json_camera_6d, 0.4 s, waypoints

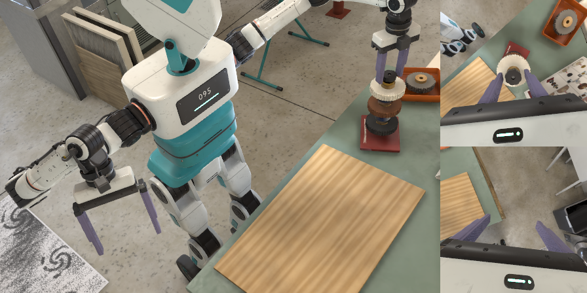R -213 213 991, 25 86 45, -94 33 -11, 128. L 531 -224 1336, 15 67 72, 93 -35 13, 60. Camera 1166, -15 -67 -72
{"right": {"position": [-0.213, 0.213, 0.991], "rotation": [0.242, 0.390, -0.888, -0.937, 0.333, -0.109], "gripper": 0.128}, "left": {"position": [0.531, -0.224, 1.336], "rotation": [-0.343, -0.649, 0.679, 0.927, -0.351, 0.132], "gripper": 0.060}}

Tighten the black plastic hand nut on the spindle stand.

{"right": {"position": [-0.213, 0.213, 0.991], "rotation": [0.242, 0.390, -0.888, -0.937, 0.333, -0.109], "gripper": 0.128}, "left": {"position": [0.531, -0.222, 1.336], "rotation": [-0.341, -0.647, 0.682, 0.927, -0.353, 0.128], "gripper": 0.003}}
